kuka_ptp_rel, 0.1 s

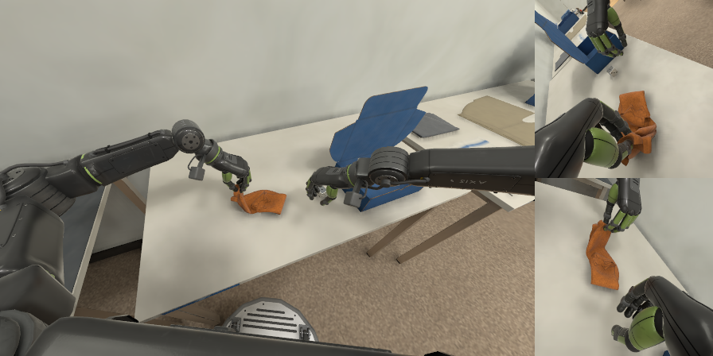R joints 112 50 -126 120 -102 31 -157, 429 -119 908, 0 1 -100, 60 80 1, 19, tips 15 30 125, 21 64 125, 4 64 125, -12 64 121, -27 66 110. L joints 74 50 -76 107 91 -63 -21, 448 134 905, -2 8 -100, -29 95 8, 1, tips 15 -41 123, 21 -58 125, 4 -56 124, -12 -53 122, -28 -55 110. Torso joints 389. Base. Head 5 48. Camera 101 7 1355, 66 6 -75, 9 -100 0

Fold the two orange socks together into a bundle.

R: PTP_REL {A1 0.09, A2 0.40, A3 -0.11, A4 0.13, A5 0.20, A6 0.01, A7 -0.45}
R: GRIP(19.7)
L: PTP_REL {A1 0.70, A2 -2.47, A3 -0.41, A4 -1.51, A5 -0.40, A6 -1.32, A7 -0.16}
L: GRIP(0.0)
